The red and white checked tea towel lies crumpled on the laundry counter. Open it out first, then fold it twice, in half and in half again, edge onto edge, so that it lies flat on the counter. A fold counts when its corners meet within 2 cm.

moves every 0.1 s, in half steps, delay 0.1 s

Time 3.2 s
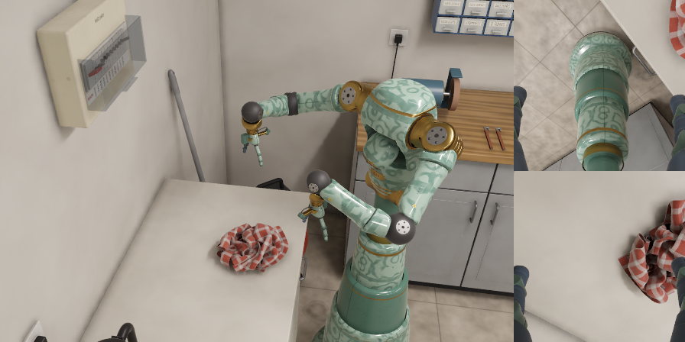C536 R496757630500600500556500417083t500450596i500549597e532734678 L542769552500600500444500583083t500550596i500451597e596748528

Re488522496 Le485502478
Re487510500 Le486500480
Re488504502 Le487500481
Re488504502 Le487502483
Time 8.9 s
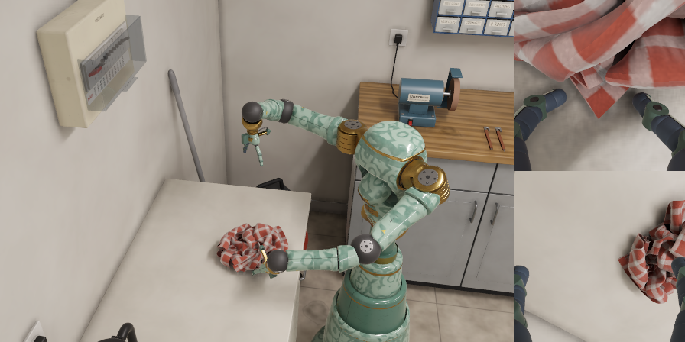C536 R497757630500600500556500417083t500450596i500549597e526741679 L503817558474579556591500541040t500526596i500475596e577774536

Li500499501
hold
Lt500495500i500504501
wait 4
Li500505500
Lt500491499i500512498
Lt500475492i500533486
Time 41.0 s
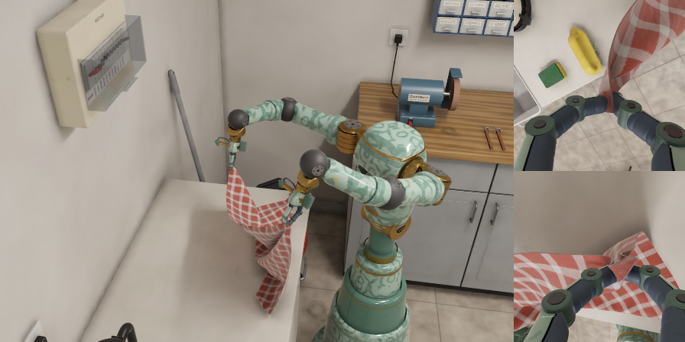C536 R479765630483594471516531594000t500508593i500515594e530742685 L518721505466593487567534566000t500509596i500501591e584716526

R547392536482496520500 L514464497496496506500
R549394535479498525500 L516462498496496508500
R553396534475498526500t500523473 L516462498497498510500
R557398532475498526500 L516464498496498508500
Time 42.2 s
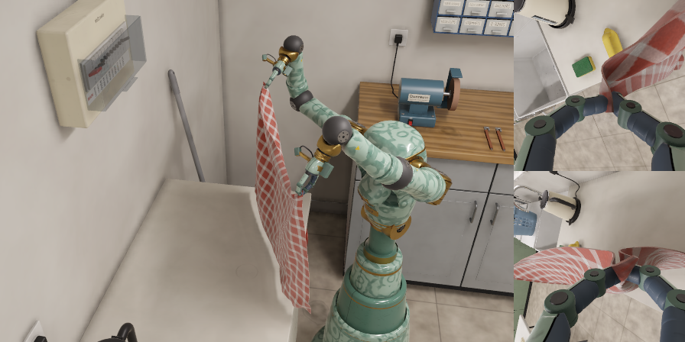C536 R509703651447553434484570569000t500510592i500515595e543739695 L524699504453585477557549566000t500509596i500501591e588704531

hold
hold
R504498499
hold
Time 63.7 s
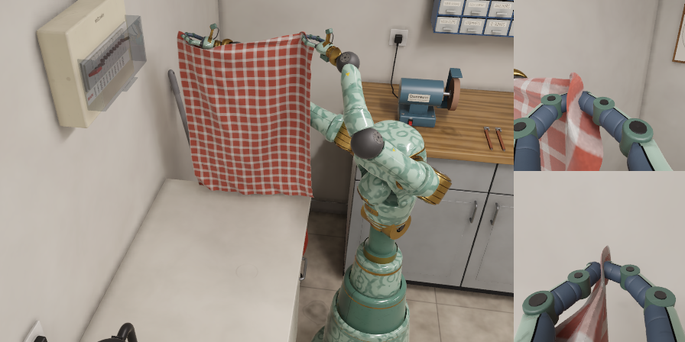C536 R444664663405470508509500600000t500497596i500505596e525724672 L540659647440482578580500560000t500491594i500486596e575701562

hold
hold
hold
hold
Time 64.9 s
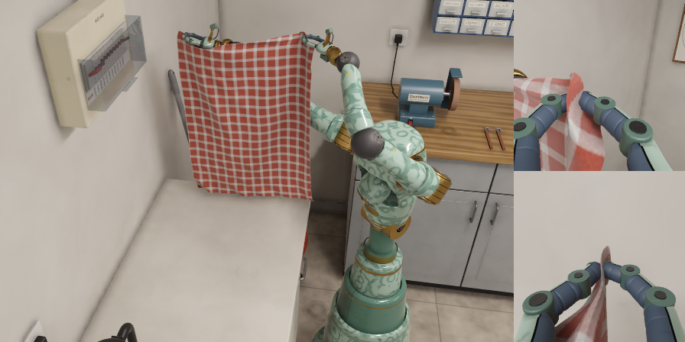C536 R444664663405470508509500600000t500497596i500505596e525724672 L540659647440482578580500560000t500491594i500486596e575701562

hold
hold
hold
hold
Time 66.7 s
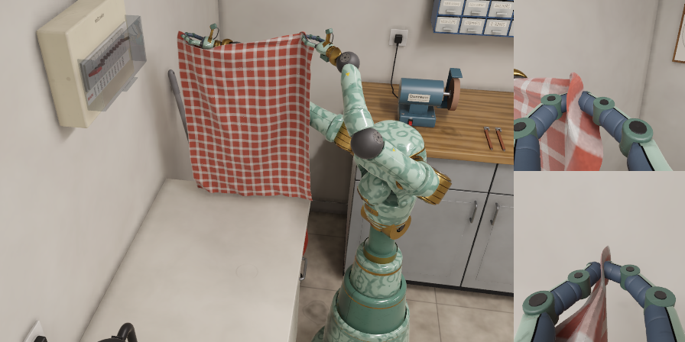C536 R444664663405470508509500600000t500497596i500505596e525724672 L540659647440482578580500560000t500491594i500486596e575701562

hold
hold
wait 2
R497504499 L507504495
R493510486501498497500 L505516483495500498500
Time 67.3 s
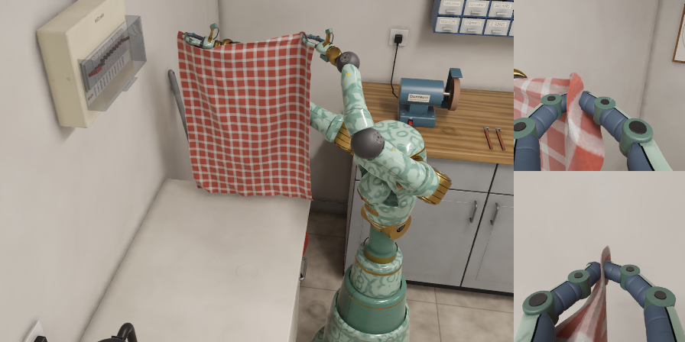C536 R444664663405470508509500600000t500497596i500505596e525724672 L540659647440482578580500560000t500491594i500486596e575701562

R490518472501494491500 L502530470492500495500
R489524459500494489500 L499540456489500493500
R488528449500492487500 L496546448488500492500
R487536436501490485500 L494548436486500490500
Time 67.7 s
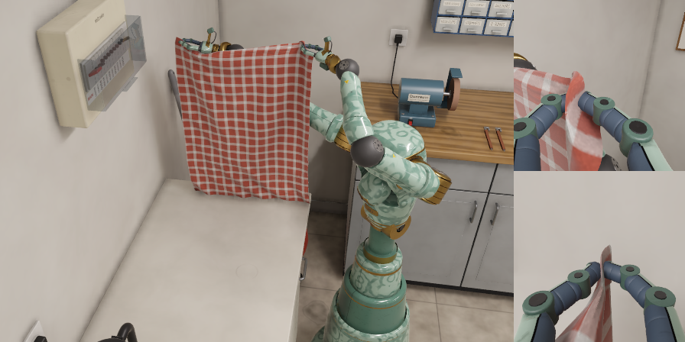C536 R443667658403476506506500600000t500497596i500505596e524724671 L539664642440488579580500560000t500491594i500486596e574704555

R486542426501486485500 L489550425483500487500
R486548416501484485500 L487554413481500488500
R485554407502484482500 L487558407481500488500
R485562407502486482500t500530474i500463460 L487562407482500485500t500478473i500539463
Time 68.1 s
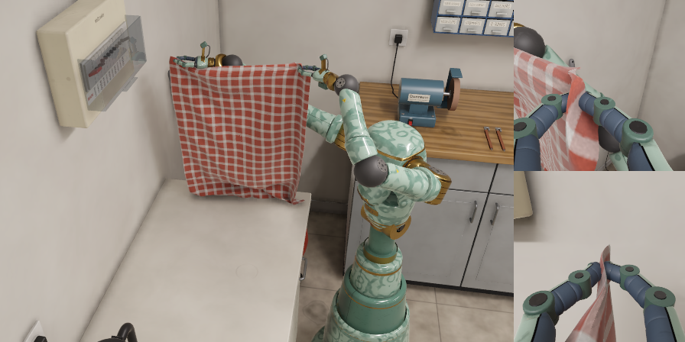C536 R439675643401487496496500600000t500498595i500505596e521725667 L536675626440502580580500560000t500491594i500486596e575710542

R486568409502486482500t500525482i500467472 L486568409482500485500t500482481i500535474
R489572412503488484500t500520488i500473481 L486574411483500487500t500487488i500528484
R490576414503488484500 L487578413485500488500t500489490i500525487
R488578415503488484500 L488580415485500488500
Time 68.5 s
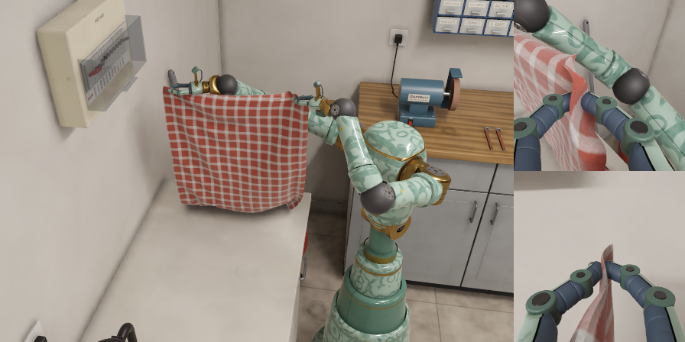C536 R435693620401502485485499599000t500498596i500506597e518728660 L532692604441520578580500560000t500492594i500486596e578722528

R489580417503488484500t500520487e485512459 L489580417483500489500
R491580422501490487500 L490580421486500490500e533550458
R491578429502492489500 L490580427488500490500e531550463
R492580431503494490500 L491580429488498492500
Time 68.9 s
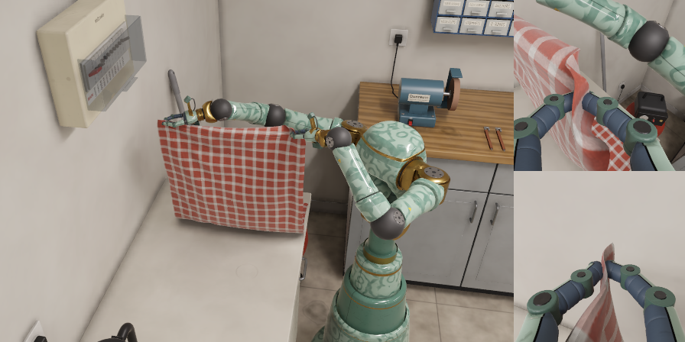C536 R431711603403513477477500597000t500498596i500506597e515731653 L529710586443533576580500560000t500493594i500487596e584734518

R492580431503494490500 L492582431488500492500
R492580433502494489500 L490580433488500492500
R492576437502494489500 L492576437491500493500
R495560451502496493500 L494560449492500495500
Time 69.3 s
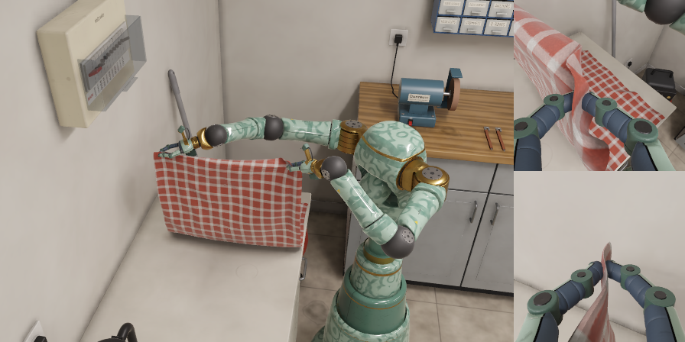C536 R428729588406521473473500596000t500499596i500506597e513736643 L526728571446543572580500560000t500493594i500487596e591746512

R498540467500496496500 L498542465494500496500
R501520485501498497500 L500520483497500497500
R503504497
R504498500 L503498501
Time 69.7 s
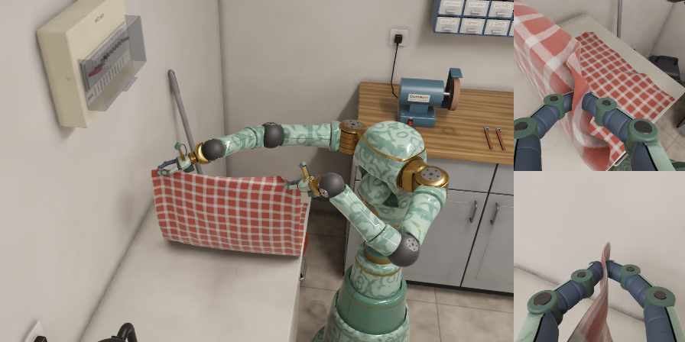C536 R427736581407525472471500596000t500499596i500506598e513739636 L525736564447547571580500560000t500493594i500487596e595751510

hold
hold
hold
hold
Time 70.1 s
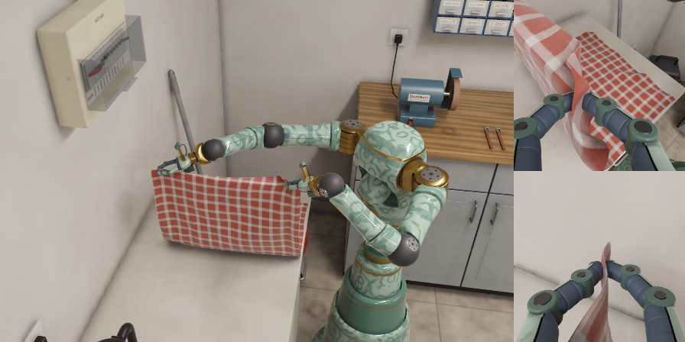C536 R427736581407525472471500596000t500499596i500506598e513739636 L525736564447547571580500560000t500493594i500487596e595751510

R503498503
hold
hold
hold
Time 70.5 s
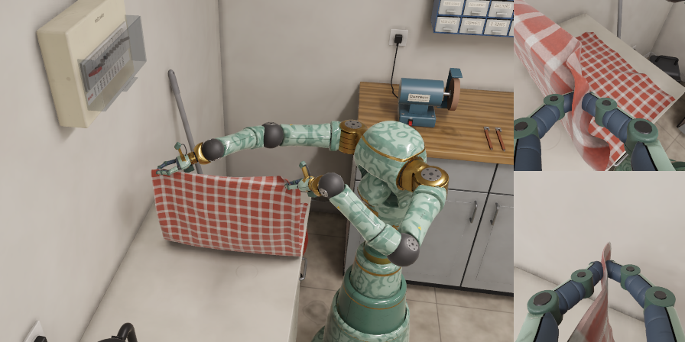C536 R427736581407525472471500596000t500499596i500506598e513739636 L525736564447547571580500560000t500493594i500487596e594751510

hold
hold
hold
hold
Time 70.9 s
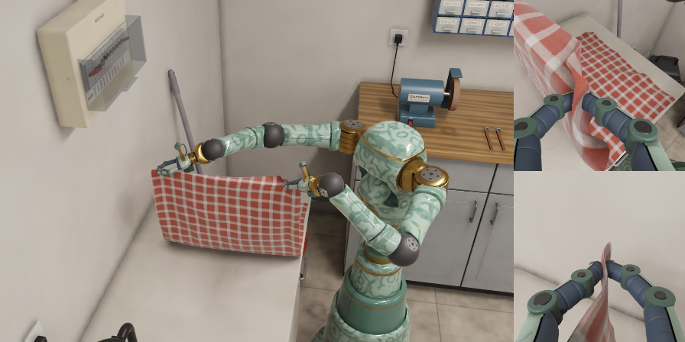C536 R427736581407525472471500596000t500499596i500506598e513739636 L525736564447547571580500560000t500493594i500487596e594751510

hold
hold
hold
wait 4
R508518510500500496500 L505518509497500499500
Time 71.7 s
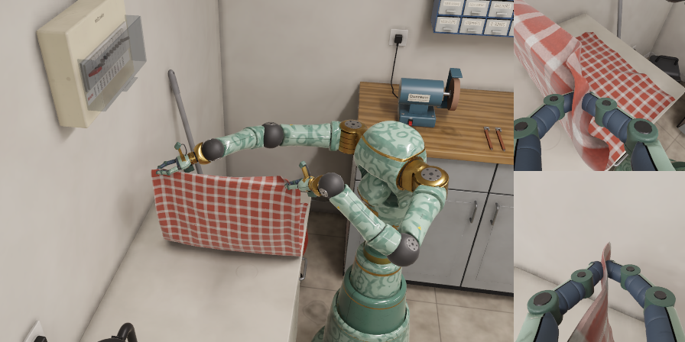C536 R427736581407525472471500596000t500499596i500506598e513739636 L525736564447547571580500560000t500493594i500487596e594751510

R511538517503500490500 L507540519495500498500
R510556528505500485500 L507558530494500496500
R513566536505500483500 L507572538493500494500
R515570546506502481500 L510576545492500495500
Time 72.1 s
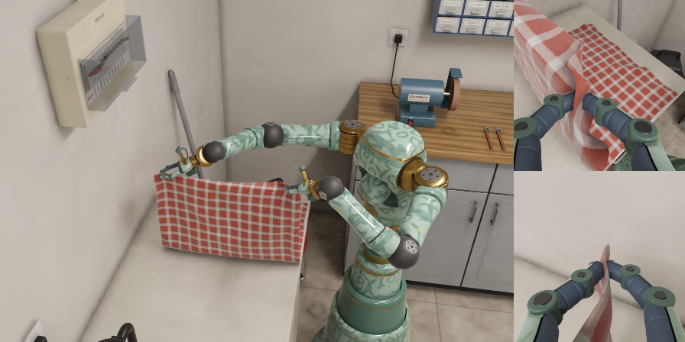C536 R428744585409531472471500596000t500499596i500506598e512742640 L525744568448550569580500560000t500493594i500487596e595754511

R516570554505504479500 L512574555492502495500
R516572562505506479500 L512572562493504494500
R517572564506506481500 L513572565493504494500
R518570566506506481500 L514572567492504495500e477524524
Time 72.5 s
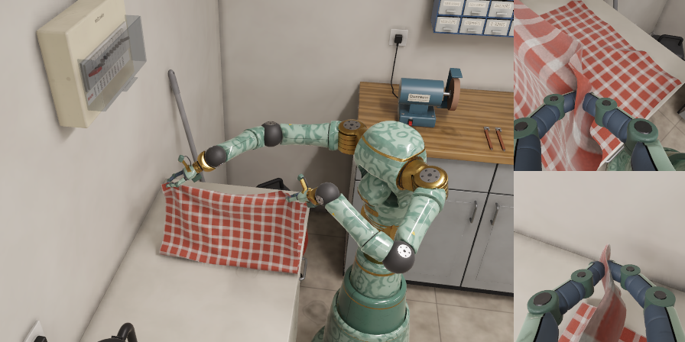C536 R431760596414546476474500596000t500499596i500506598e514747650 L527760579451556567581500559000t500493594i500487596e593761513

R516568567506506481500 L515570569492504496500
R517566568503508480500 L515568569494504496500
R517564568503508480500 L515566569494502496500
R516562567503506480500 L515564569494500496500
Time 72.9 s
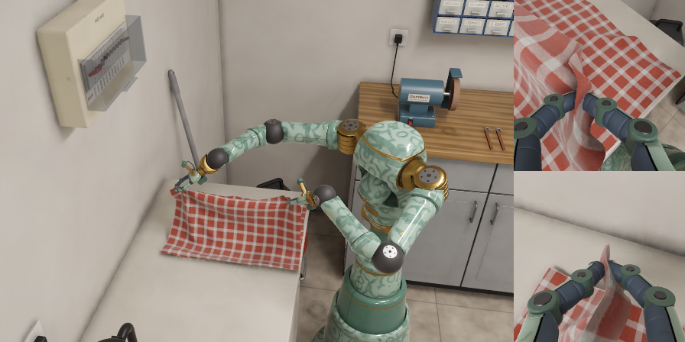C536 R434774609420557481478500597000t500498596i500506597e516751660 L529774593455561565582500557000t500493594i500487596e588767520

R516560567503506480500 L515564569494500496500
R517560568503508480500 L515562569494500496500
R517560568503508480500 L515560571494500496500
R516558567503506480500 L515560571495500498500
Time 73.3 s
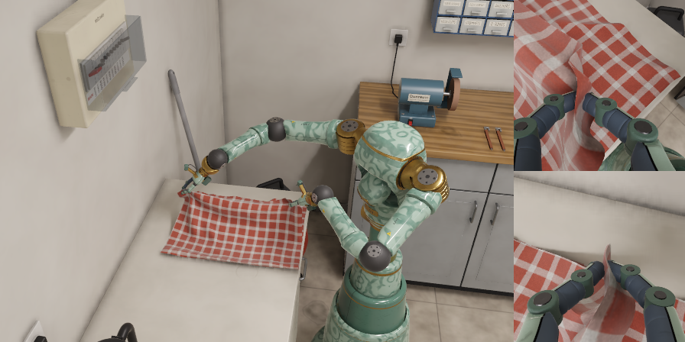C536 R437790626430570488484501599000t500498596i500506597e519753667 L532791610458566563583500556000t500493594i500487596e582775530

R516554562504506482500 L516558567495500498500
R515544552503506486500 L513546553497500497500
R511530536503504490500 L509532535497500497500e490512531
R506514517502502495500 L506516517
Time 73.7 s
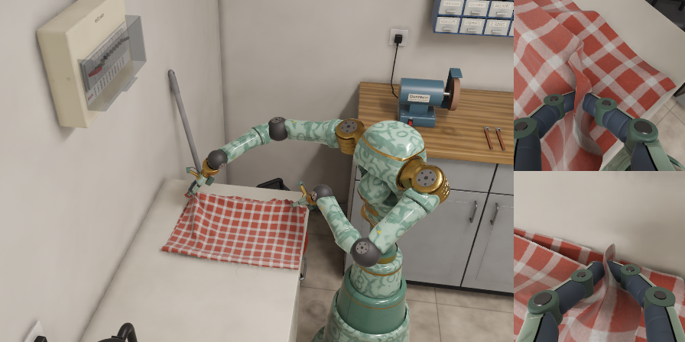C536 R439801638439579492488501599000t500498596i500506597e521755671 L534802623459568560583500556000t500493594i500487596e580783542

R504502505
hold
hold
hold
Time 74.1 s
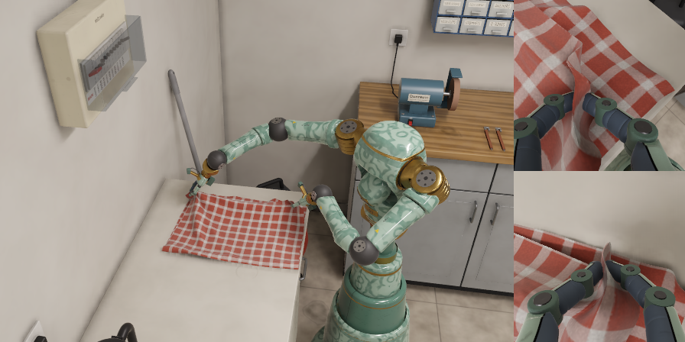C536 R440805642442581494489500599000t500498596i500506597e522755671 L535805626460570560583500556000t500493594i500487596e579784544

hold
hold
R503498497
L503498501
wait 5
R508502510499500498500 L507504514
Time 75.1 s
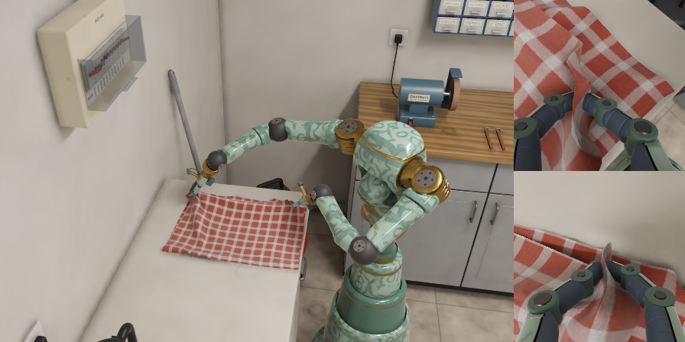C536 R440805642442581494489500599000t500498596i500506597e521755671 L535805626460570560583500556000t500493594i500487596e579784544

R514508520 L511512530
R517512528499500498500 L515516539
R517514528 L515518541
R515516522501500497500 L512520532
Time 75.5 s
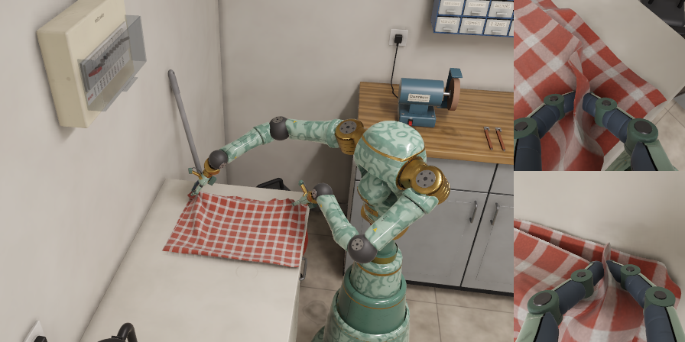C536 R442807645443582493489501599000t500498596i500506597e523755673 L537807632460570560583500556000t500493594i500487596e578786548

R509518514 L509520520
R507520508501500497500 L508520510
R507520506 L507520506
R505510502
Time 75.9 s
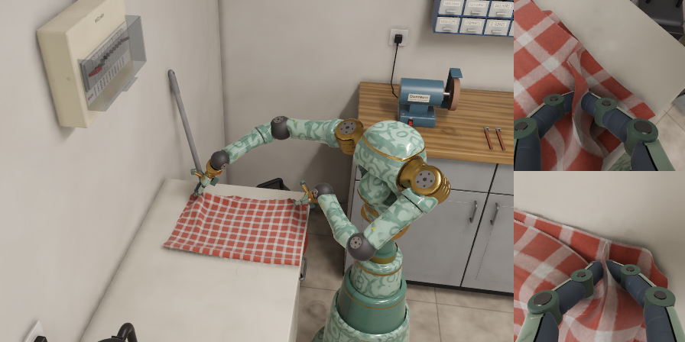C536 R443811649444583494489500599000t500498596i500506597e524756674 L538812637460569560583500556000t500493594i500487596e579789553

L503502501
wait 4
Rt500519487i500472480 Lt500489491i500523488
Rt500510493i500481488 Lt500499497i500516493
Rt500490500i500503498 Lt500518503i500500499
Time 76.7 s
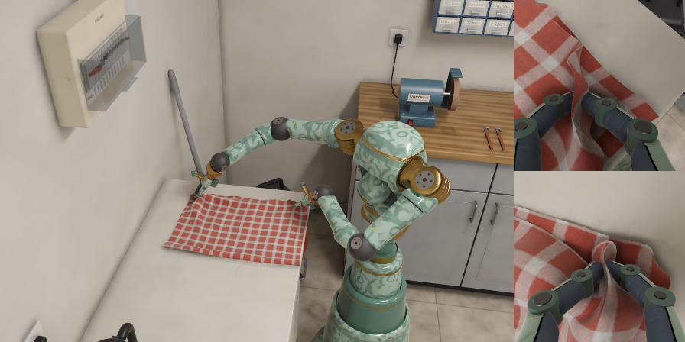C536 R444813650444583494489500599000t500498596i500506597e524757674 L538814637460570560583500556000t500493594i500487596e580790554

Rt500476500i500519499 Lt500532503i500487501
Rt500474500i500522500 Lt500532502i500484501
Rt500482499i500519500 Lt500520500i500486501
Rt500493500i500509500 Lt500507499i500494500
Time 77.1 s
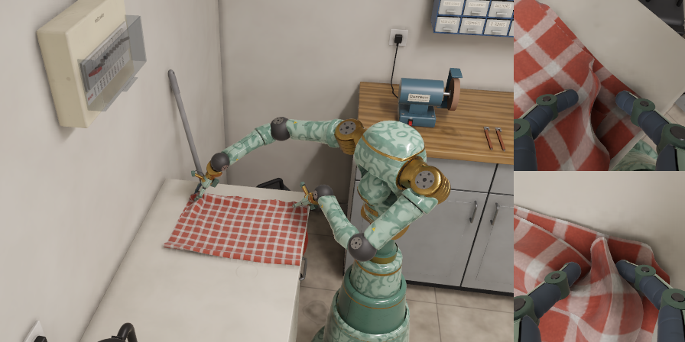C536 R444813650444583494489500599029t500478597i500519597e524757674 L538814637460570560583499556031t500521597i500479597e580790554

Rt500499500
hold
Rt500501500
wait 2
R504496499 L504496499
R504484499 L504484499
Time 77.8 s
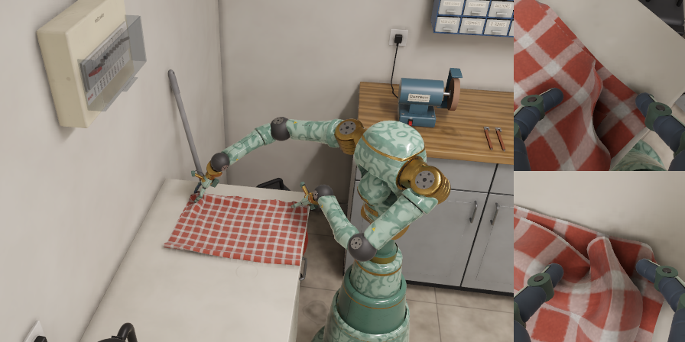C536 R444813650444583494489500599044t500472597i500527597e524757674 L538814637460570560583499556044t500528596i500473597e580790554

R504468500 L502470499e486484497
R504450499 L502454499e480476499
R504442499 L503444501e480476499
R504450499 L504450500
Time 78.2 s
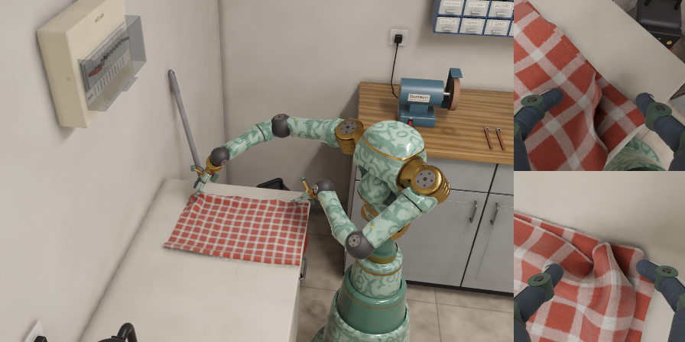C536 R444805650444583494489500599044t500472597i500527597e524754676 L538806637460570560583500556044t500528596i500473597e578787553

R504464500 L504464499
R503478501 L502480499
hold
hold
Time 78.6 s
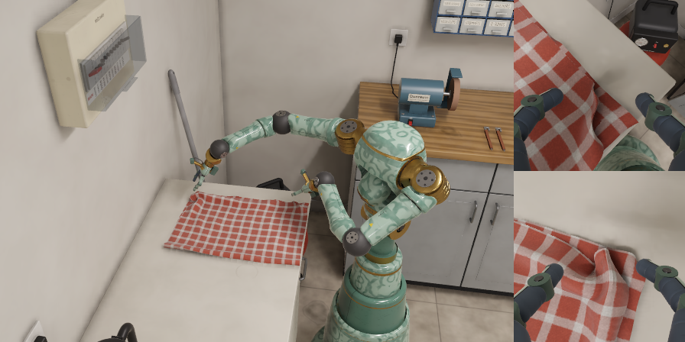C536 R444799650444583494489500599044t500472597i500527597e525752677 L538800637460570560583499556044t500528596i500473597e575784553

hold
Rt500512500i500488500 L497518497t500506500i500494500
L492536495497500499500
Rt500512500i500488500 L488548496
R504498499t500504499i500494499 L486550497497500497500
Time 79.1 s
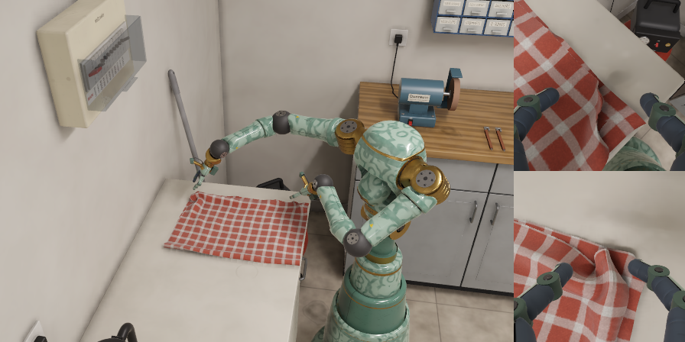C536 R444799650444583494489500599028t500481597i500520597e525752677 L537804637460570559583500556052t500532596i500469597e576785553

Rt500512495i500483493 L490544497
Rt500505500i500495500 L497536497
Ri500498501 L501530497498500501500e503504501
Rt500509497i500487494 L504524499
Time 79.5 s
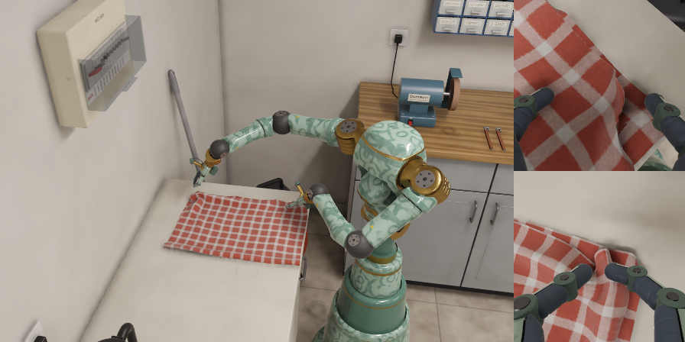C536 R444799650444583494489500599004t500492594i500507594e525752677 L534814636461572558583499556055t500534596i500467597e578788554

Rt500500501i500500501 L510516498
Ri500503502 L516506498
Rt500496502i500506503 L522502496
L524502495
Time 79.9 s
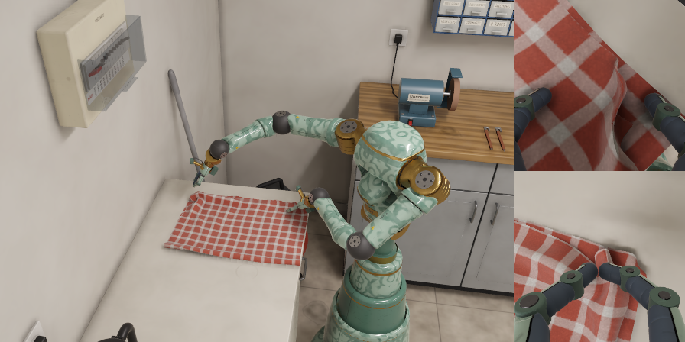C536 R444799650444583494489500599002t500493596i500506596e525752677 L535818636461572558583500556057t500533596i500465597e579789554

Rt500499500 L524502495
L522502496i500503500
L516502496
Li500504500
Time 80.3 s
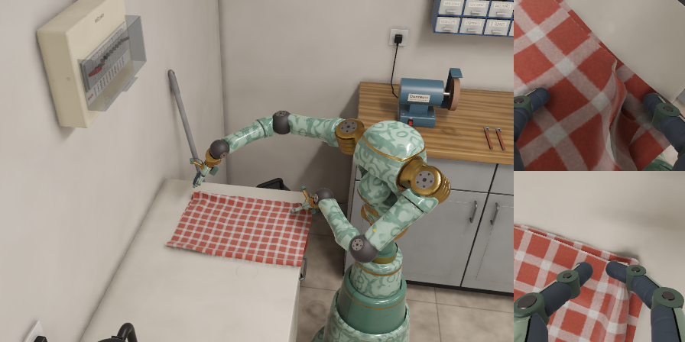C536 R444799650444583494489500599007t500491597i500509597e525752677 L539818635461572558583500556057t500533596i500465596e581791552

Li500504501
Lt500502501
L504502500501500497500i500504501
L504498499507500489500t500502500
L502496499514500480500t500497500i500509501
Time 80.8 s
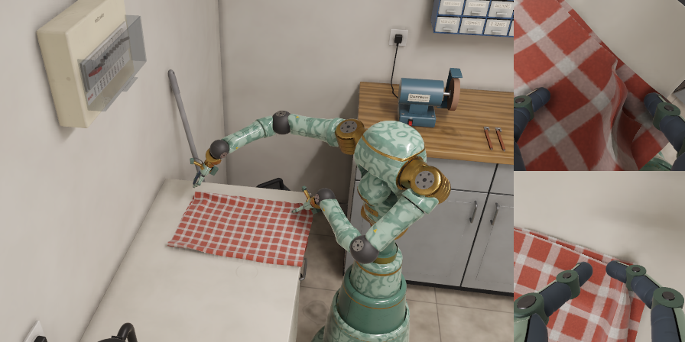C536 R444799650444583494489500599008t500490596i500509597e525752677 L540817635461572558583499556057t500533597i500465597e581791552

L501494497518500474500t500488499i500519499
L500494496519500470500t500481497i500530495
L496494495516500473500t500504500i500499500e493488492
L493492492513500483500i500488501
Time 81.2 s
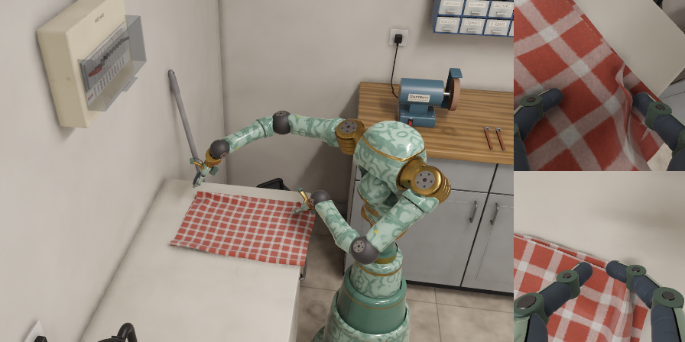C536 R444799650444583494489500599008t500490596i500509597e525752677 L540816635473570566581479555034t500523596i500478596e581790551

L488494485507500491500
L484496480i500491500
L482498481i500492500
L482500481i500492499
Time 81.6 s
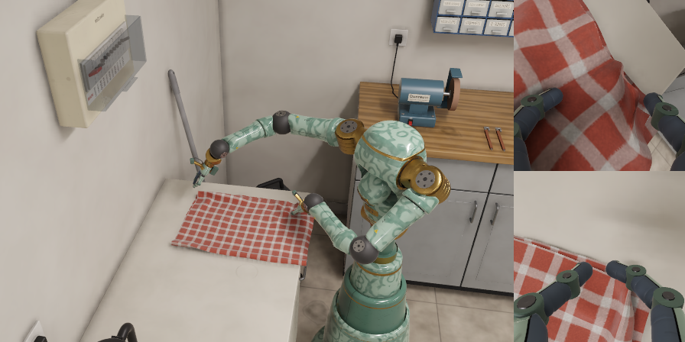C536 R444799650444583494489500599008t500490596i500509597e525752677 L537815632479568570579469553050t500533597i500472597e580788549

L485500482i500492499
L486500484i500491499
L492500490i500491499
hold
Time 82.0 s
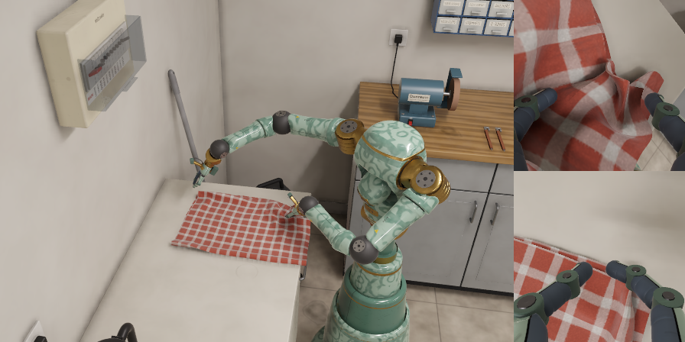C536 R444799650444583494489500599008t500490596i500509597e525752677 L533815629479568570579469553054t500534597i500469597e579787547

hold
Li500492500
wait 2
L510502505
L517502513
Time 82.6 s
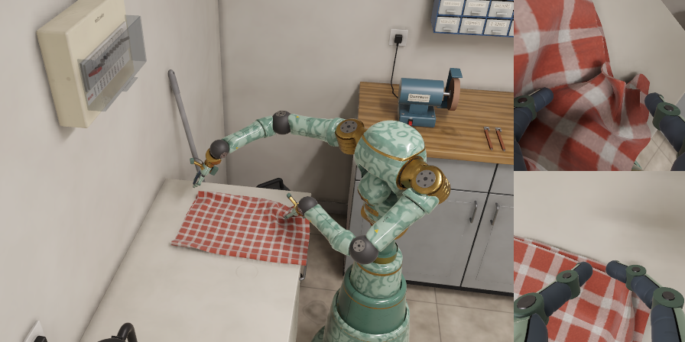C536 R444799650444583494489500599008t500490596i500509597e525752677 L532815628479568570579469553056t500534597i500467597e579786547

L521502518
L524504519i500498500
L525504521i500503501e500504506
L527504520i500506502
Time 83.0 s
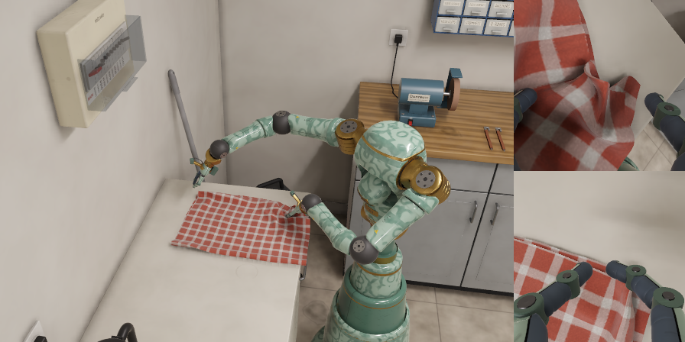C536 R444799650444583494489500599008t500490596i500509597e525752677 L535815631479568570579470554065t500534597i500457595e580787548

L524504519i500508502
L523504517i500509502
Li500510502
Li500509501
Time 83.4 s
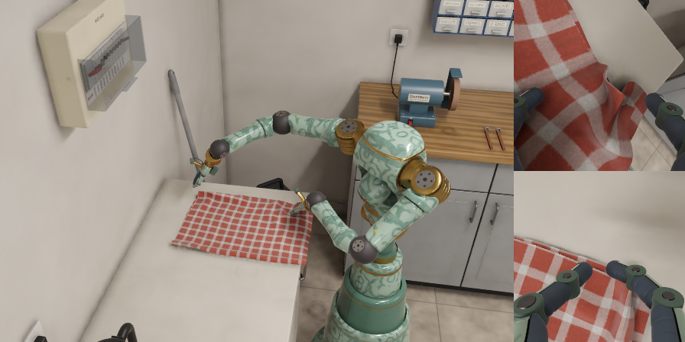C536 R444799650444583494489500599008t500490596i500509597e525752677 L540815635479568570579470554060t500534597i500462596e580788550

Li500507501
L505502502
hold
hold
Li500501500
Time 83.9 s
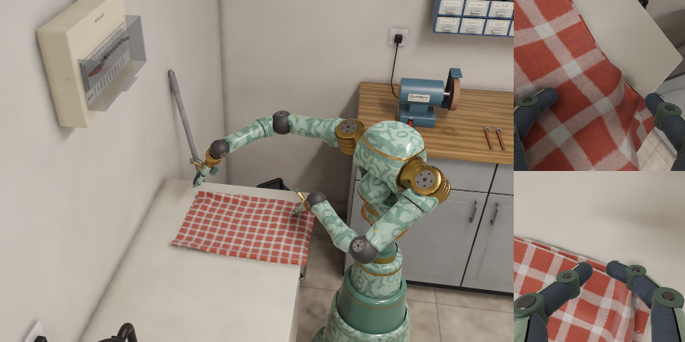C536 R444799650444583494489500599008t500490596i500509597e525752677 L540815635479568570579469554053t500534597i500470597e580789550

Li500499500
L506496500498500505500
L508490497492500514500i500498500
L506484493486500520500i500497500
L504482492483500523500
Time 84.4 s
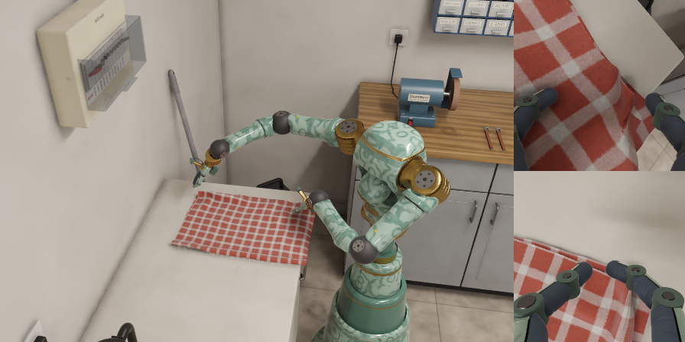C536 R444799650444583494489500599008t500490596i500509597e525752677 L540814634475570567580477555054t500534597i500469597e580789550

L504482492484500525500
L504486494483500523500
L504496492489500517500
L502506493496500508500
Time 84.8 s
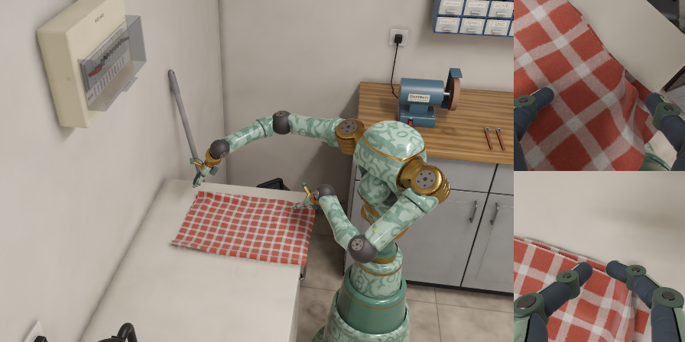C536 R444799650444583494489500599008t500490596i500509597e525752677 L540811633464572559583496556056t500534597i500467597e579787549

L500514494499500503500
L498518494e499498498
L499518496
L500516496
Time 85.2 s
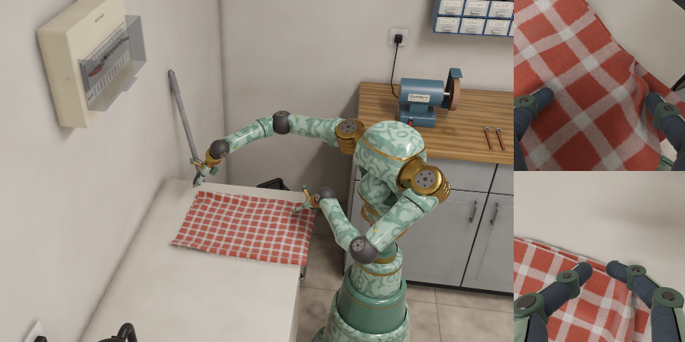C536 R444799650444583494489500599008t500490596i500509597e525752677 L539814631461572558583500556056t500534597i500467597e580788548

L500512496
hold
hold
L504498500
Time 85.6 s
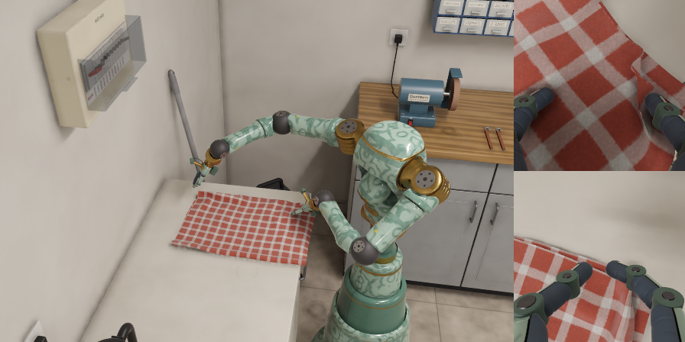C536 R444799650444583494489500599008t500490596i500509597e525752677 L539817631461572558583500556056t500534597i500467597e581788548

L510498505
L517498511
L517498513
L517498511
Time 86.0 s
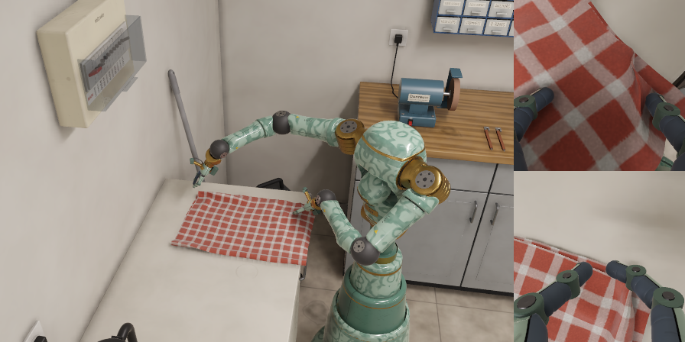C536 R444799650444583494489500599008t500490596i500509597e525752677 L541817632461572558583500556056t500534597i500467597e581789549

L517496511
L516488509
L513472506
L510460503
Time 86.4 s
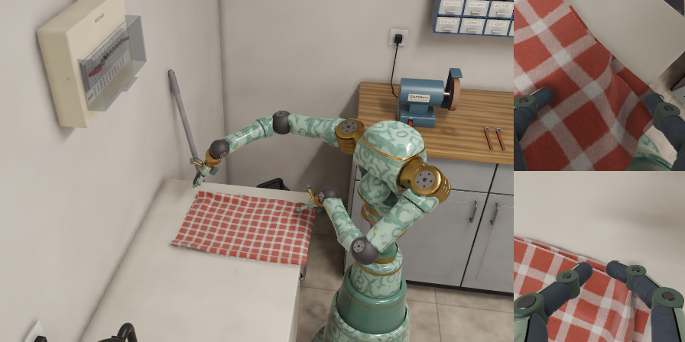C536 R444799650444583494489500599008t500490596i500509597e525752677 L543816634461572558583500556056t500534597i500467597e582790550

L507458502e483482500
L505464502
L504478500
L504492500
